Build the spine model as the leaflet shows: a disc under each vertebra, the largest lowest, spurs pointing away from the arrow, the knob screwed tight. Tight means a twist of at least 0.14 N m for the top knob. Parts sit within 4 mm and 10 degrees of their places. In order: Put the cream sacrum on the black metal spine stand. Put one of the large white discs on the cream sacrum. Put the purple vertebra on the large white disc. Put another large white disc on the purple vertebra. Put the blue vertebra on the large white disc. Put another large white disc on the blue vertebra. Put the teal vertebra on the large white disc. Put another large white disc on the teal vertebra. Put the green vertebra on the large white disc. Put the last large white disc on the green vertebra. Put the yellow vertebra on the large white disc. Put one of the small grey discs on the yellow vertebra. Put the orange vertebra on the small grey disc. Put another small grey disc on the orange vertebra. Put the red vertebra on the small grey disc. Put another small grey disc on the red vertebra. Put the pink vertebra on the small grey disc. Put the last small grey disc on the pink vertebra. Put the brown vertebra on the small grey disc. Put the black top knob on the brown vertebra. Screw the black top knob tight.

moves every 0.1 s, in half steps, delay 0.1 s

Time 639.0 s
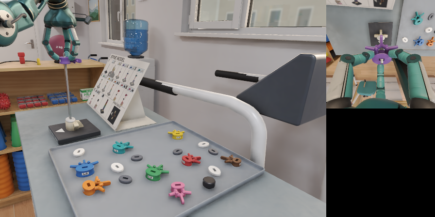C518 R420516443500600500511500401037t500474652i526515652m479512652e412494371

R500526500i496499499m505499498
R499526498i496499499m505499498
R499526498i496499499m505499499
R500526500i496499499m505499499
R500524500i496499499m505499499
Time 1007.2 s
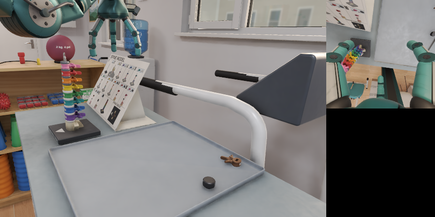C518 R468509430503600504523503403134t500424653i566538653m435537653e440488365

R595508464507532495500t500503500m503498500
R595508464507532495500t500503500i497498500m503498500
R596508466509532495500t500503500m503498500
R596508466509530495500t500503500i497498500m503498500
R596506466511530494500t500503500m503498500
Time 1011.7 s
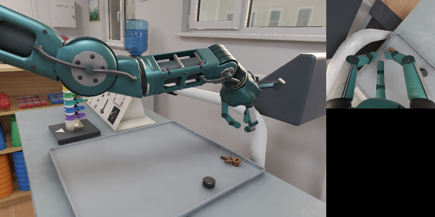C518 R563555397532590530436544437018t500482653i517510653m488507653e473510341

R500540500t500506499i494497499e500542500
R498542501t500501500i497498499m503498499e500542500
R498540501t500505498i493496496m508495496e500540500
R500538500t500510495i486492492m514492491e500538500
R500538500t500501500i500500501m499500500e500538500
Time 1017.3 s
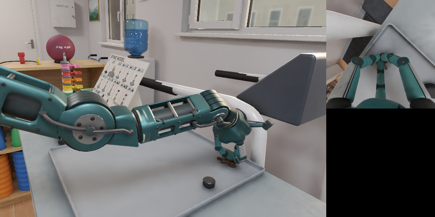C518 R559579395529592527435540436004t500489653i509505652m491505652e471534341

R473504491493498509500
R473504491493500509500
R473504491492500507500
R474504493492500507500m498501502
R474504493493500509500i503502502
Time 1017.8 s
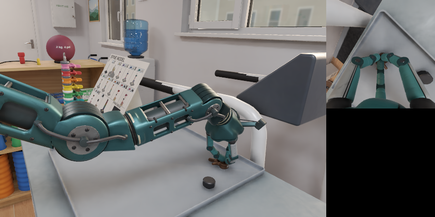C518 R552579393523595522433532433004t500489653i509505652m491505652e468539341

R474504493493500509500
R473504491492500507500m497502501
R473504491492500507500
R474504493495498508500
R474504493493498509500
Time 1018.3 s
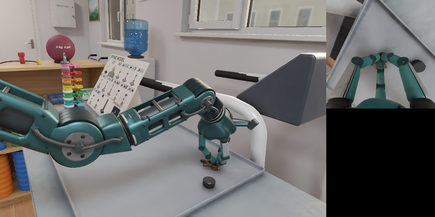C518 R546579391518597516431524432004t500489653i509505653m491505653e466542341

R473504491493500509500
R474504493492500507500
R474504493492500507500
R473504491492500507500i502501501
R475504490493500509500
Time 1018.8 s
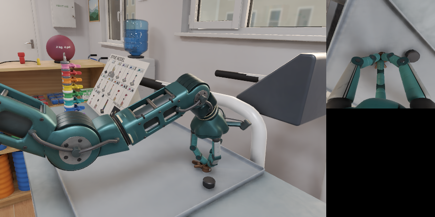C518 R539579389511599510430515430005t500489653i509505653m490506653e464544342

R475504490493500509500
R474504493492500507500i502501500m499500500
R474504493492500507500
R474502493494498507500
R473502491
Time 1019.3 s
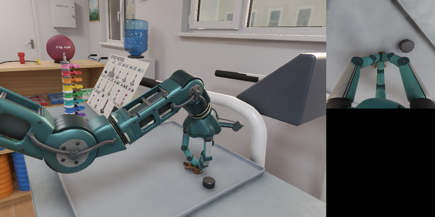C518 R532580386505600504430506429005t500489653i510506652m490506652e462545342

R473502491m500500501
R475502490
R475502490i500500501
R477502491
R483502494
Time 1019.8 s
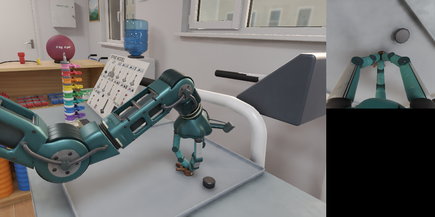C518 R525580384503600503430504429005t500489653i510506653m491505653e458550341

R488504496
R493504498i499500500
hold
hold
hold
R500494500498494501500i501500500
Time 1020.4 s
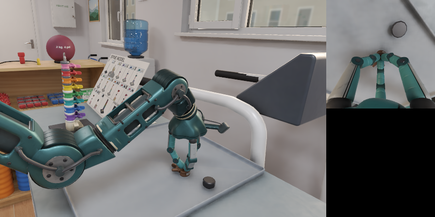C518 R522580383503600503430504429004t500489653i509505653m492505653e457552340

R500490500497484503500m498501500
R503490501499474503500
R503494501498468501500m500500499
R500498500498464501500
R500498500500462500500
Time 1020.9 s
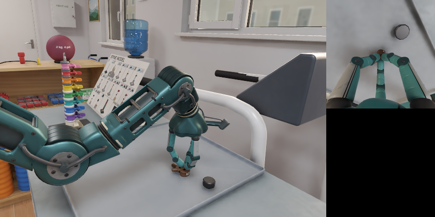C518 R522578383501600501443502418005t500489653i509505653m490506652e459550340

R500500500500462500500
R502498499500462500500
R500500500501462502500
R500500500501462502500
R500500500500464500500
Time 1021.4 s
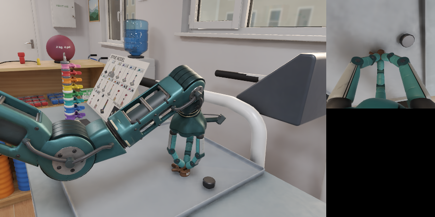C518 R522578383501600501475501403005t500489653i509505653m491505652e463547339

R500498500500464500500
R500500500498462501500
R500498500498462501500
R500500500500462500500
R500500500501464502500
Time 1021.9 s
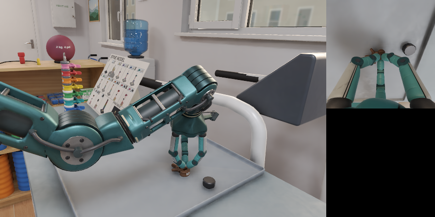C518 R522578383501600500509500400005t500489653i509505653m491505652e467542340

R500500500501464502500
R500498500500462500500
R499500498500462500500
R497500499500462500500
R498500501500462500500
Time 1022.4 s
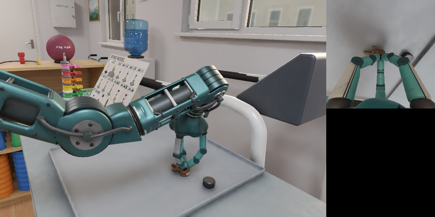C518 R522578383500600501542500409005t500489653i509505653m491505652e471535341

R498500501500464500500
R500500500500470500500
R500500500500480500500
R500500500498490501500
R500498500500496500500
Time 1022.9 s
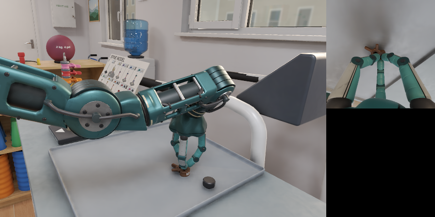C518 R522578383500600501566501425005t500489653i509505653m491505652e474528342

hold
hold
hold
R499502498
R499506498498500501500
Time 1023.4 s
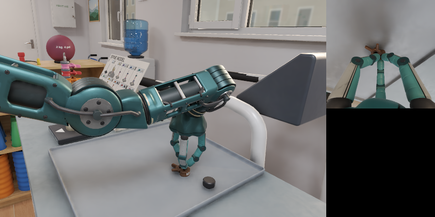C518 R522578383500600501568501426005t500489653i509505653m491505652e474527342

R501506497
R502506499
hold
R500504500
hold
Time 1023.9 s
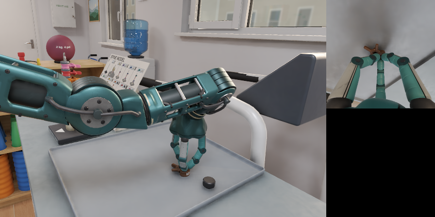C518 R522579382500600500568500426005t500489653i509505653m491505652e474526342

hold
hold
R500502500
hold
R500504500
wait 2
R498504501
hold
Ri500500501m501500501
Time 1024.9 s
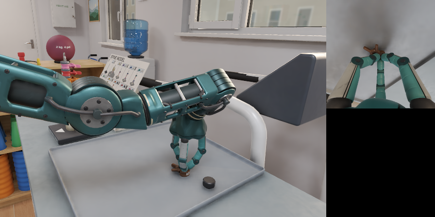C518 R522580382500600500568500426004t500489653i509505652m491505652e474527343

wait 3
R500506500
R500506500498504501500
R498504501498510501500
R497504503500520500500m499501500
R496504506500528500500
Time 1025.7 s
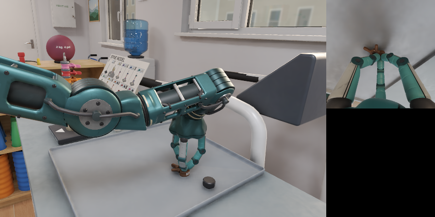C518 R522580383500600499564500423003t500489653i508505653m492505653e474527343

R496504506500530500500i501501500
R496504506500532500500
R497504508500532500500
R497504508501532502500i502501500
R496504506501532502500
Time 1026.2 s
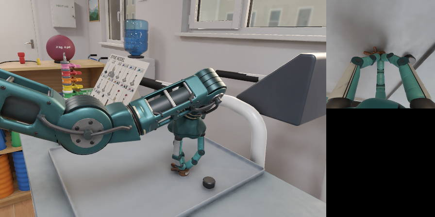C518 R521580384500600499541499409004t500489653i508505652m491505652e470535341

R496504506500532500500m499501501
R497504508500532500500i501501501
R497504508500532500500
R496504506500532500500
R496506506500532500500i500500501
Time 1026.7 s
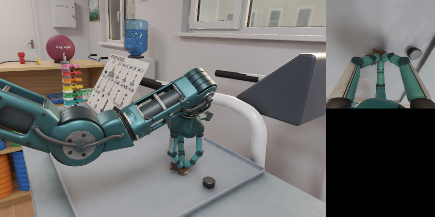C518 R521580386500600500513500401004t500489653i510506652m491505652e467541341

R496506506500532500500m498501501
R496504506500532500500
R497504508500532500500
R497506508500532500500
R496506506500532500500
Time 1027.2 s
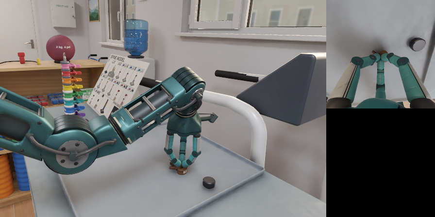C518 R520580387500600500485500401004t500489653i509505653m491505653e463545341

R494504507500532500500
R495504508500532500500
R497506508500532500500
R496506506500532500500
R496504506500532500500m501500500
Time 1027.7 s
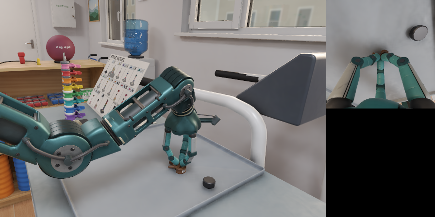C518 R519580388501600500457500410005t500489653i509505652m490506653e459548343

R497504508500532500500
R497504508500530500500
R496504506500522500500
R497506503500514500500
hold
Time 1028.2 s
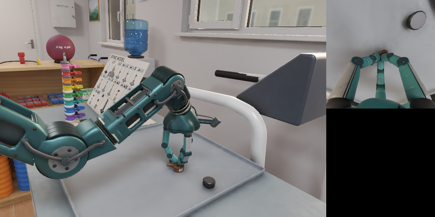C518 R518580390501600500437500422004t500489653i509505652m491505653e456550345

hold
R498504501501502502500i502501501
R496504501
R492504501
R484504502498496501500
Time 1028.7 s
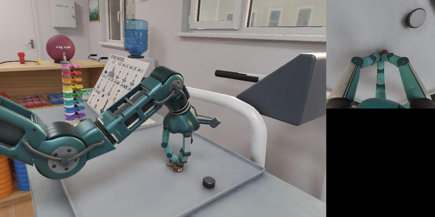C518 R518580390501600500435500424004t500489653i509505652m491505653e456550345

R475504503
R471504502500494500500
R467504502501494502500i502501501
R465504503501494502500
R465504503501494502500
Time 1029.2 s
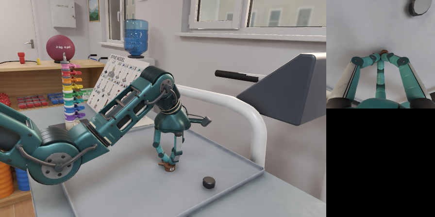C518 R511580391501600500439500421004t500489653i509505652m491505653e453554344

R465504503499494503500
R465504503499494503500
R465504503500494500500
R467504502500494500500
R467504502
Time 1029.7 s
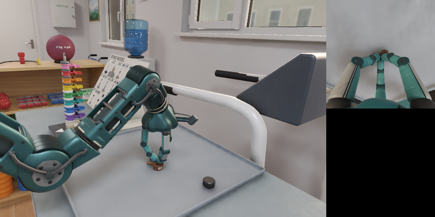C518 R503580391501600500443501418004t500489653i509505652m491505653e448558344

R465504503499494503500
R465504505499494503500
R467504502501494502500
R467504502501494502500
R465504503499494503500
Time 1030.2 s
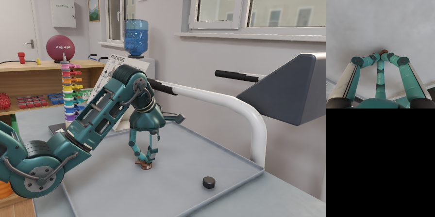C518 R495580392501600500446500416004t500489653i509505652m491505653e443561344

R465504503498494501500
R465504503500494500500
R465504503501494502500
R465504503499494503500
R467504502499494503500
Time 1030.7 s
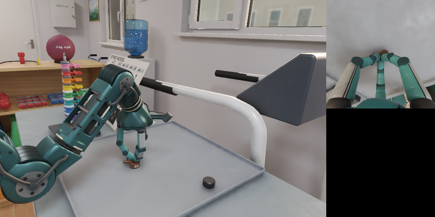C518 R485580393501600500452500412004t500489653i509505652m491505653e439564343

R465504503500494500500
R465504503500494500500
R465504503
R467504502499496503500
R467504502499494503500
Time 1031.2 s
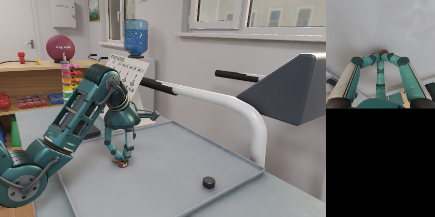C518 R477580393501600500456500410004t500489653i509505652m491505653e434566343

R465504505501494502500
R465504505501494502500
R468504501498494501500
R473504502498494501500
R481502501i501500502
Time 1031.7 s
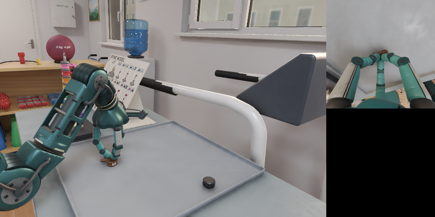C518 R469580394501600499461500408004t500489653i509505652m491505653e430568342

R487502501501498502500
R494504500
hold
Ri501500500
hold
hold
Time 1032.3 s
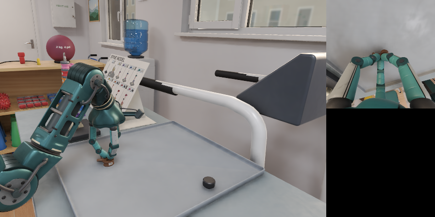C518 R467580394501600500462500407004t500489653i508505653m491505653e429568342

R498504501
hold
R500498500
R500494500i502501501
R500490500i501501500
R499484498500498500500
R499480496500496500500i499500499
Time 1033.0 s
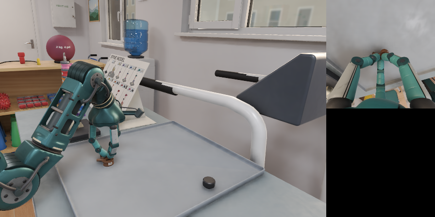C518 R466578394500600499462499407005t500489653i510506653m491505653e430568343

R499480498500496500500
R499486498500496500500
hold
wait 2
Rt500494499i505503500m495503499
Rt500489499i510506500m490506499
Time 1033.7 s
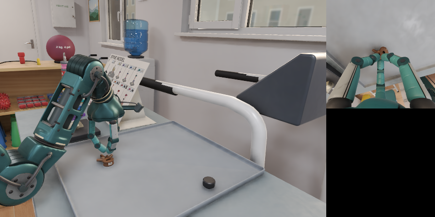C518 R466575394500600500465500406004t500489653i509505652m491505653e431567344

Rt500484500i514508500m486508500
Rt500487500i512507500m488507500
hold
Rt500497500
hold
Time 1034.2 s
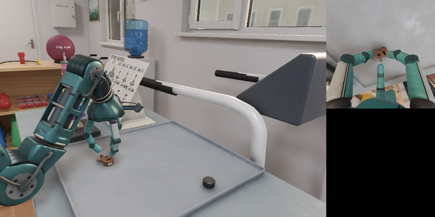C518 R466575394500600499465500406037t500472652i523513652m477513652e431567344

hold
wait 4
Re496494495
Re492490490
Re491486488
Re491488488
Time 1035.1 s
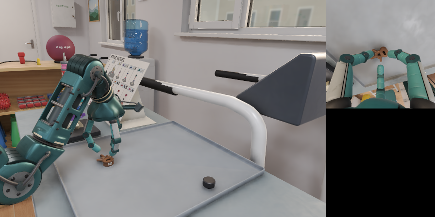C518 R466575394500600499465500406040t500472652i524514652m476514652e431565344

R500502500e489484487
Re488482485
Re487480483
Re487478483
Re485474482
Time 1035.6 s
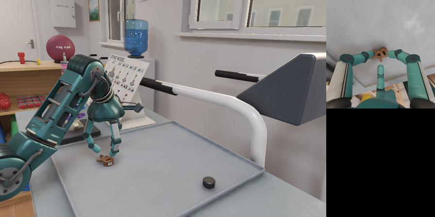C518 R466575394500600499465500406040t500472652i525514652m476514652e428561340

Re485470482
Re484468480
Re484468480
Re485466482
Re485466484
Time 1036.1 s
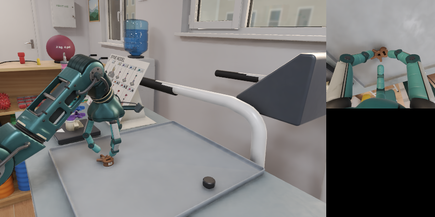C518 R466575394500600499465499406040t500472652i525514652m476514652e424553336

Re487466483
Re488466485
Re489466487
Re489466487
Re491464488
